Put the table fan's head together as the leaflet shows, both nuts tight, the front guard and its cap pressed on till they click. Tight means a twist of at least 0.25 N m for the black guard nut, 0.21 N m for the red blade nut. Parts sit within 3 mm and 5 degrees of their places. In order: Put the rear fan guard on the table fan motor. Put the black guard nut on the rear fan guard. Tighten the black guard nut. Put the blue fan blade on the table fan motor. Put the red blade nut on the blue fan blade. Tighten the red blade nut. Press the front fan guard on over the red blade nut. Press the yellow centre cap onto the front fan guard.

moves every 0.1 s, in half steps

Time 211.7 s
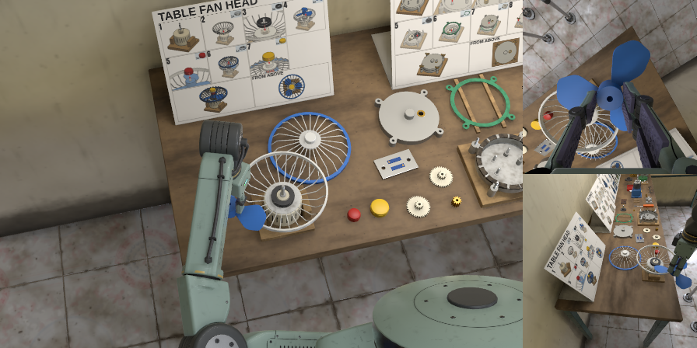C561 R481817410500600501407499537036e477777322

R585472549499472499500e498496568
R587486555499472499500
R584504558500472500500
R579518555500472500500
R559538543501472499500
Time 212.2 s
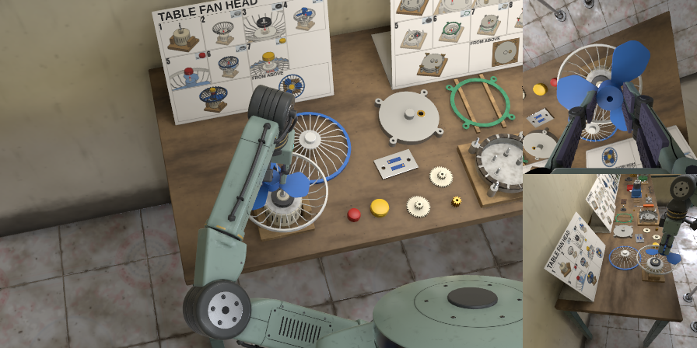C561 R500814423499600499401499514036e478773340

R536552527501470499500e491528531
R515548510501470499500e485534514
R506532503501474499500
R501516499500484500500
hold
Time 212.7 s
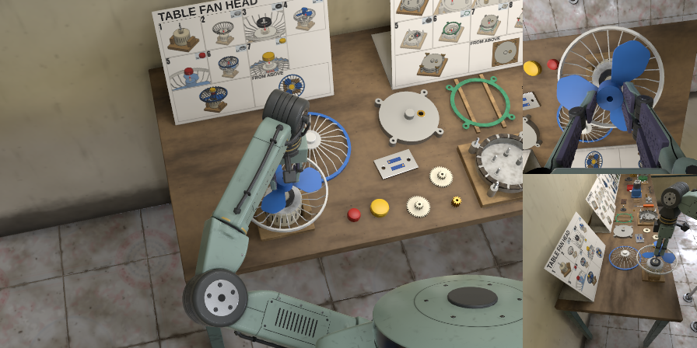C561 R507824428500600500401500489036e477778344

hold
hold
R497500503
R496504504
R497512503
R499518501
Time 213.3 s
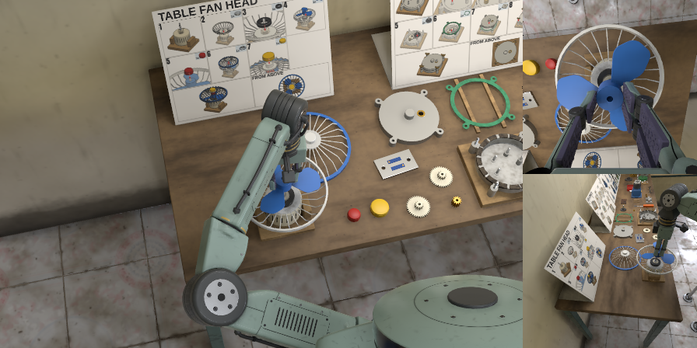C561 R507826428500600499401500488036e477779345

R500524500
R500526500
R500530500
R500530500
R500526500e497506494
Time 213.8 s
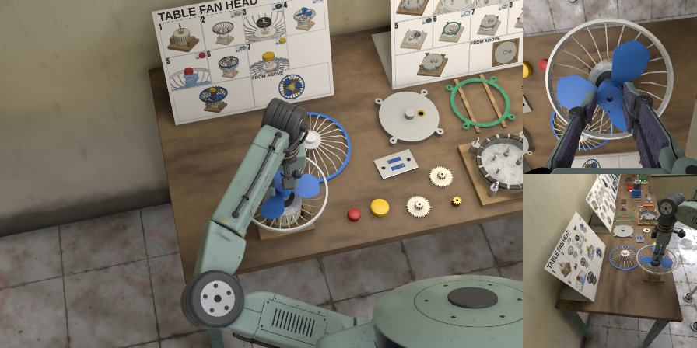C561 R507832428500600499401500489036e475782345

R500520500
R500514500
R499510501
hold
hold
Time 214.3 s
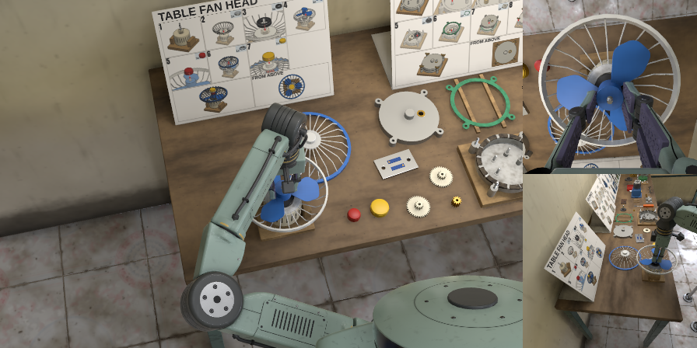C561 R507836428500600500401500489036e475783344

R499502501501498501514
hold
R500500500500500500500
hold
hold
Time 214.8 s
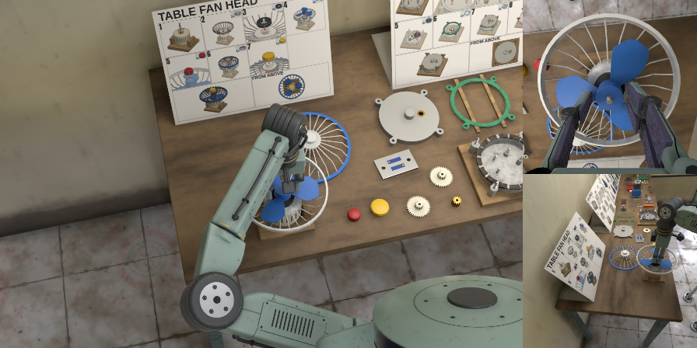C561 R507836428500600500401500488050e475783344

R500498500
R499490501
R500476500500496500495
R511456500500480500500
R528444498500462500500
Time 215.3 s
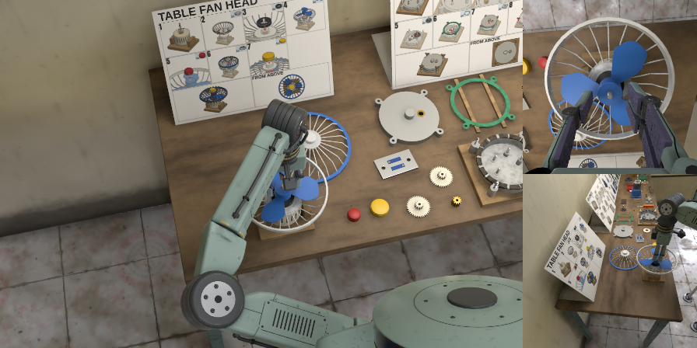C561 R507831429500600500402500482046e476781344

R558456498500452500500e513476520
R586476496500446500500e513484532
R601500496500446500500e508502544
R605514495500446500500e511502550
R605532495499446499500e508516558
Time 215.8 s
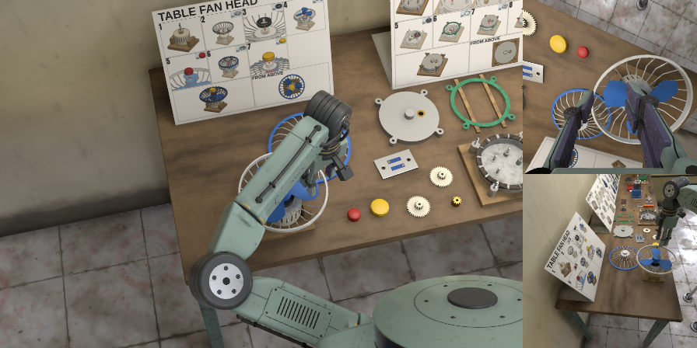C561 R529826428499600500420500440045e479777353

R596550495499446499500e511518558
R579572497501446499500e504538557
R561586498501446499500e501538545
R537592498500446497500
R520586498500446500500
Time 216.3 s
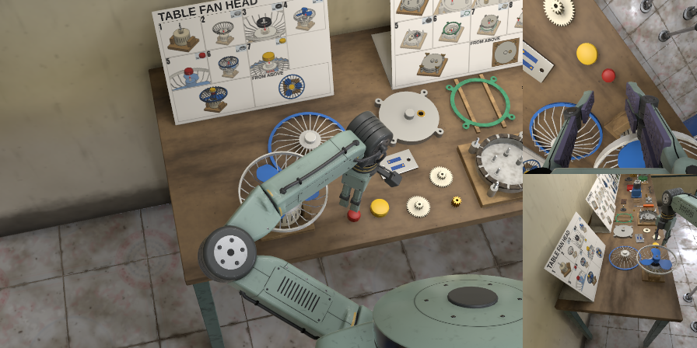C561 R547843427499600500454500411045e481784367

R508564500501446499500
R503540500501450499500
R500518500501468499500
R499506499500488500500
hold
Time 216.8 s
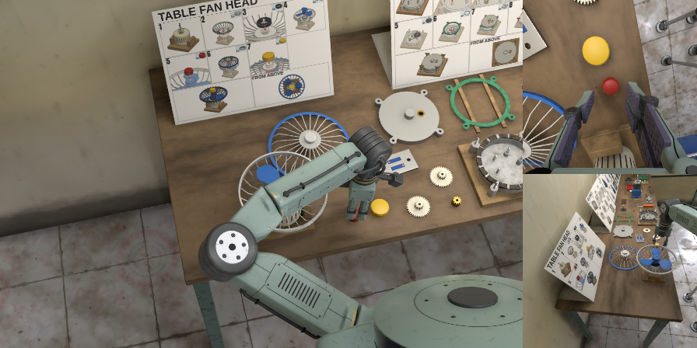C561 R549855427500600500491500400045e481785368

hold
R500510500
R501524499e500504503
R503540497e500510506
R503548497e498518507
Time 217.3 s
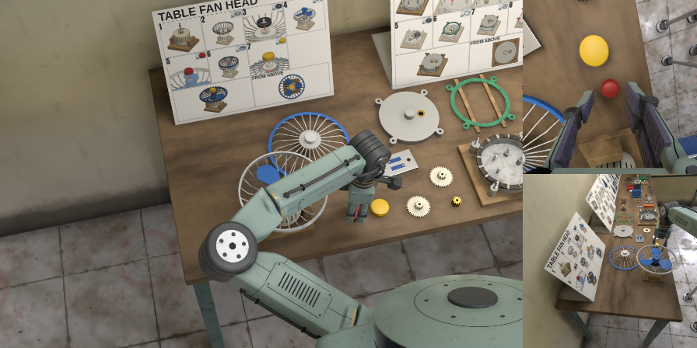C561 R549858427500600500491500400045e481787369

R501540499e498518507
R500526500500500500476
R500512500
R500506500
hold
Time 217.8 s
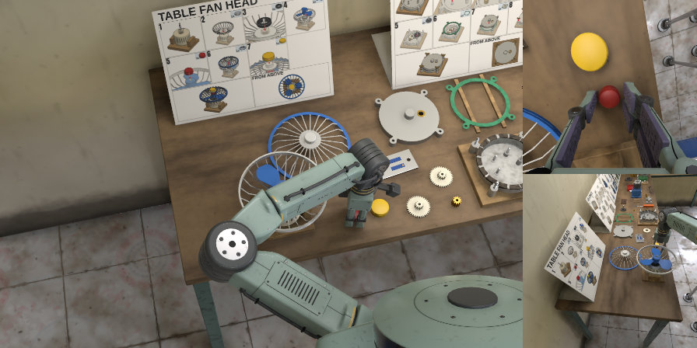C561 R549866427500600500491500400033e481790370

hold
hold
hold
R501492501
R501482501
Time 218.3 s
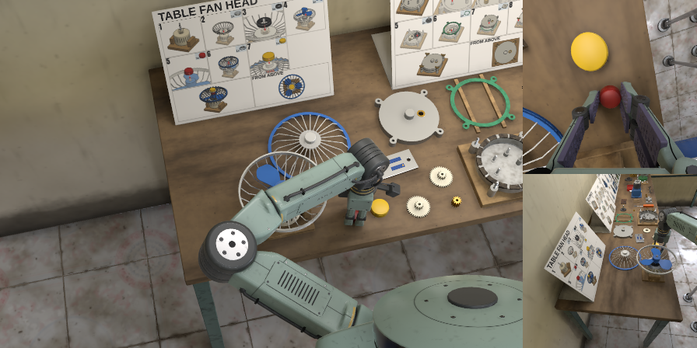C561 R549866427500600500491500400030e481789370

R500468500
R500456500
R499448501
R500450500
R499460499e503478492
